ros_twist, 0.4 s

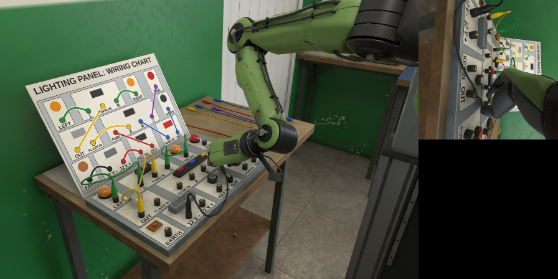R 104 -470 868, -55 -46 -70, 65 -76 -1, 12, tips 15 28 125, 15 66 125, 6 43 74, -10 40 66. Camera 707 -44 1332, -70 -54 -47, -62 79 1

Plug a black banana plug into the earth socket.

twist: {linear: {x: -0.002, y: 0.001, z: -0.034}, angular: {x: 0.08, y: -0.10, z: -0.03}}
gripper: {position: 0.011}
thumb: {thumb_x: 0.000, thumb_y: 0.000, thumb_z: 0.000}
index: {index_x: 0.000, index_y: 0.000, index_z: 0.000}
middle: {middle_x: 0.000, middle_y: 0.000, middle_z: 0.000}
ring: {ring_x: 0.000, ring_y: 0.000, ring_z: 0.000}
